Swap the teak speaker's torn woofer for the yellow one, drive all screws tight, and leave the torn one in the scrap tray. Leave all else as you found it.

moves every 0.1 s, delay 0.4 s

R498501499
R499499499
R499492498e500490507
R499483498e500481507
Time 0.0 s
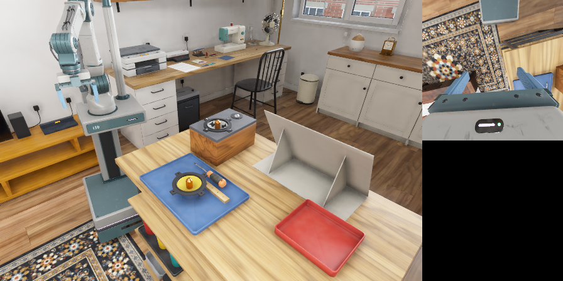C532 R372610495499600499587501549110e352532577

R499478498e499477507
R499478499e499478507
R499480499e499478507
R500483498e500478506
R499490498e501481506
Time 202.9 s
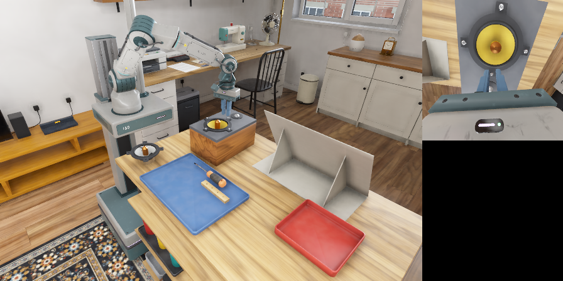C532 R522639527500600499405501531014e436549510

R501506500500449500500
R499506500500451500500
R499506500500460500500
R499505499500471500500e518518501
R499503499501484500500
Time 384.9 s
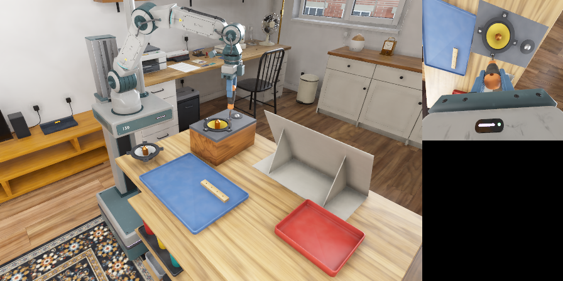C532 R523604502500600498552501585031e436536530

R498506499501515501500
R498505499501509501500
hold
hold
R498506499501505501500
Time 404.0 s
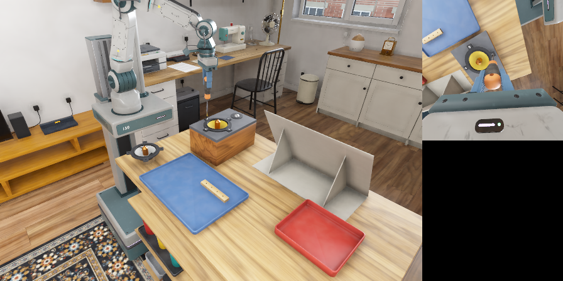C532 R500604529501600499478501598031e413519549

R498506498501521501500
R497506498501516501500
R497506498501510501500
hold
hold
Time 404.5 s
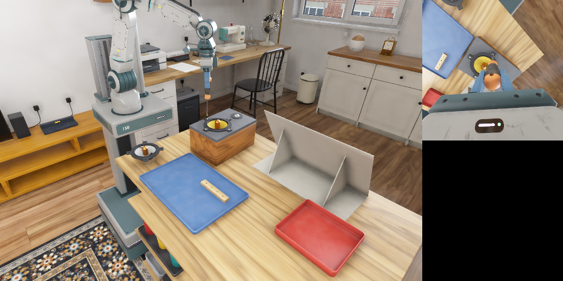C532 R499604528500600499514501599031e414519550

R498506499500506501500
R498506499500510501500
R498506499501514501500
R498506498501516501500
R498506498501515501500
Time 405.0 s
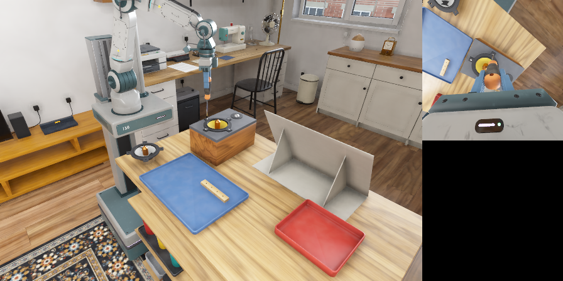C532 R499604528500600499522501598031e414519550

R498506498501512501500
hold
hold
R498505499501501501500
R498502499501498501500
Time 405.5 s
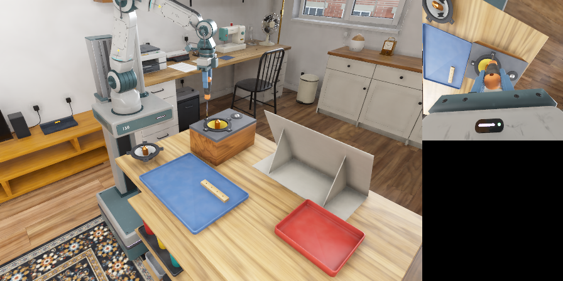C532 R499604528500600499541501591031e414519550

R498493499
R497483497
R494476489
R491479477
R488488463500503500500
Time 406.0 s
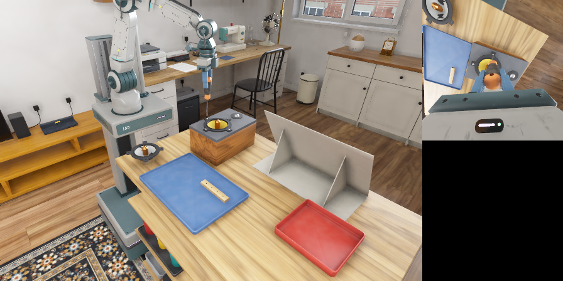C532 R499602528499600499540501592031e414519550

R484496453500507500500
R483501450500508500500
R482504450500508500500
R484509451500508500500
R486516454500509500500
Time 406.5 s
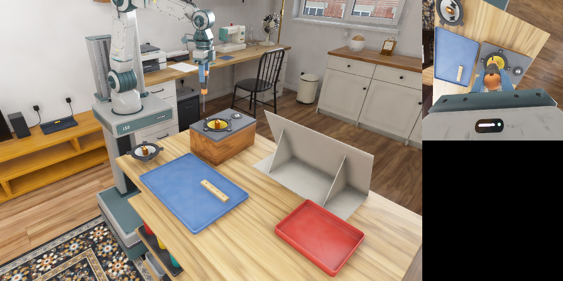C532 R493594511499600500546501589031e412519548

R488529462500509500500e513510479
R490541472500508500500
R493546485500508500500
R497545495499508500500
R499541501499508500500
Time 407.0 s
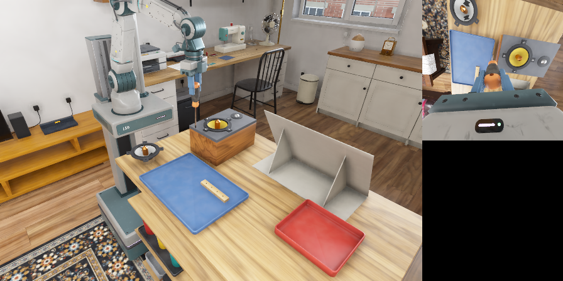C532 R486601490499600500558501581031e414522538

R500536502500508500500
R500531500500508500500
R499526498500509500500
R498520498500509500500
R498516498500507500500
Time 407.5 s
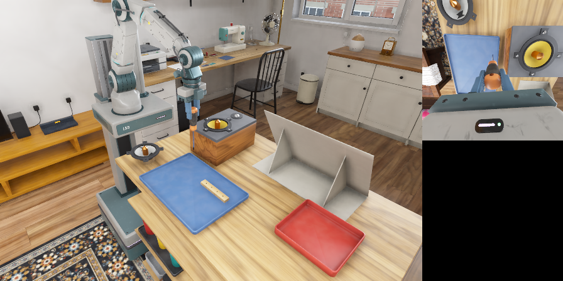C532 R485624486498600500570501571031e419526531

R498509499500504500500
hold
hold
hold
hold
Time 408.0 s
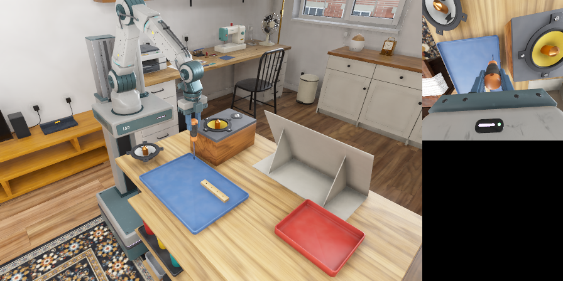C532 R484634486498600500579502561031e422529529

hold
R499501499
R500501499
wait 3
R496505500500500499507
R495510501500499499500
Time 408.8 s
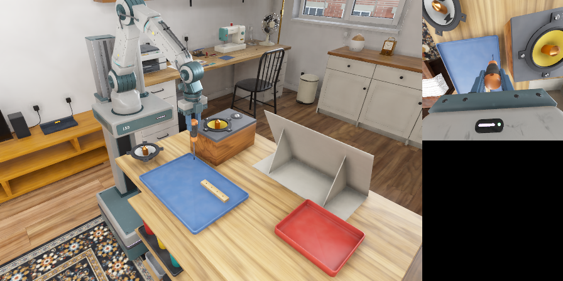C532 R485634486498600500579502561031e422529529

R496511500
R498511499501499500507
R498510499
R499508498
R503505494
R509506488
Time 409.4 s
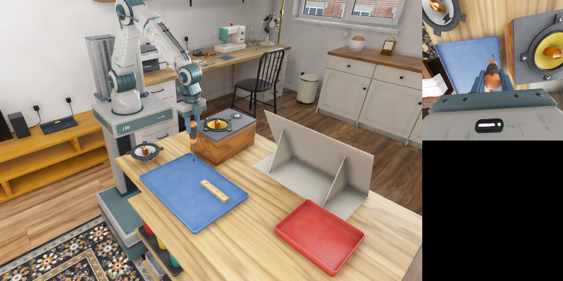C532 R483638487499600500578501562032e422530528

R516508481
R520510476
R522514472
R524518469
R525524468
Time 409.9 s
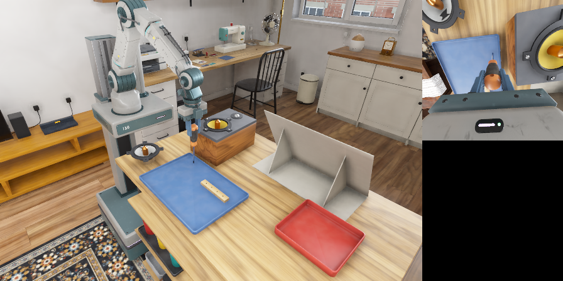C532 R486640483499600500578500562032e426533523

R525529469
R522534471
R520537474
R516539478
R512538482
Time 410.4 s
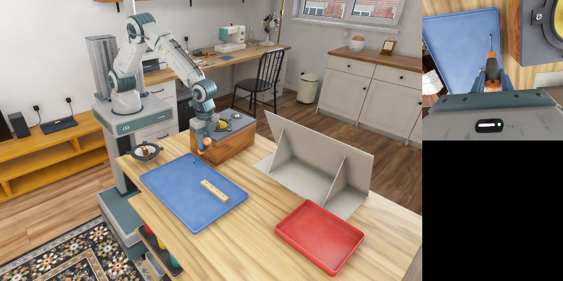C532 R500650466498600501578501562032e437549511

R508534486
R506529490
R504522494
R502517497
R500515498
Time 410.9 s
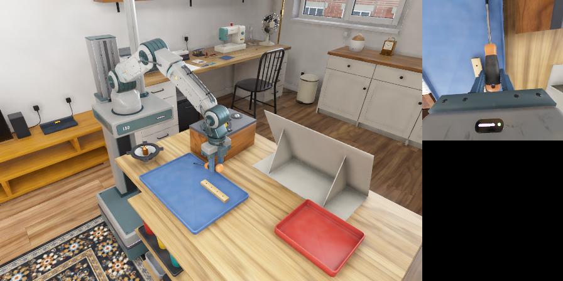C532 R508670455499600501578500562032e446569502

R500514498
R500509499
R499506499499500500514
R499506499500500500506
R499504500500500500497
